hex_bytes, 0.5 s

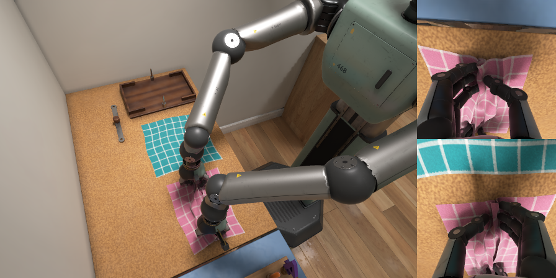R -4 886 430, 1 100 1, 92 -1 39, 13, tips 0 -3 144, 23 30 146, 0 28 146, -23 32 146. L 65 886 249, 1 100 1, -92 1 -39, 14, tips 0 3 141, 23 -24 145, 0 -29 146, -23 -16 146. Base. Camera 903, 6 81 59, 100 -7 0

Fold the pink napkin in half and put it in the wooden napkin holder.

7FD80D7E9800800800EBC8007B583E8007F98118007F88118007E380D7FA7FD7E28128027FFF138007DE80980081A80780081B80480081A8037FC800800
